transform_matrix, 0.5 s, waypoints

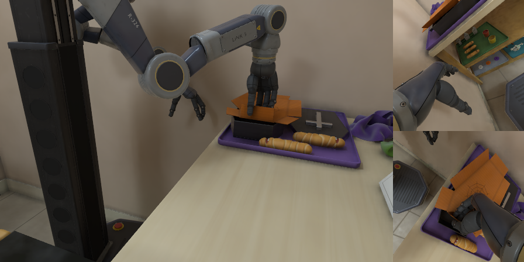R 443 26 868, -11 -51 -85, 18 83 -52, 5, tips 15 32 124, 21 53 125, 4 51 125, -13 48 122, -28 50 109. L 209 260 762, 0 0 -100, -100 9 0, 96, tips 15 12 123, 21 -106 124, 4 -106 125, -13 -107 122, -28 -104 102. Base. Camera 423 -705 1102, -16 91 -38, 98 18 2
right matrix: -0.978 0.175 -0.112 0.443 0.208 0.833 -0.512 0.026 0.004 -0.525 -0.851 0.868; gripper: 0.005; thumb: 0.015 0.032 0.124; index: 0.021 0.053 0.125; middle: 0.004 0.051 0.125; ring: -0.013 0.048 0.122; little: -0.028 0.050 0.109
left matrix: -0.085 -0.996 -0.003 0.209 -0.996 0.085 0.000 0.260 0.000 0.003 -1.000 0.762; gripper: 0.096; thumb: 0.015 0.012 0.123; index: 0.021 -0.106 0.124; middle: 0.004 -0.106 0.125; ring: -0.013 -0.107 0.122; little: -0.028 -0.104 0.102
base: 0.000 0.000 0.000

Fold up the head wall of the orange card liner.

right matrix: -0.978 0.166 -0.126 0.443 0.208 0.796 -0.568 0.025 0.006 -0.582 -0.813 0.870; gripper: 0.000; thumb: 0.016 0.046 0.120; index: 0.020 0.044 0.123; middle: 0.005 0.046 0.124; ring: -0.012 0.045 0.121; little: -0.027 0.049 0.109
left matrix: -0.085 -0.996 -0.003 0.209 -0.996 0.085 0.001 0.260 0.000 0.003 -1.000 0.762
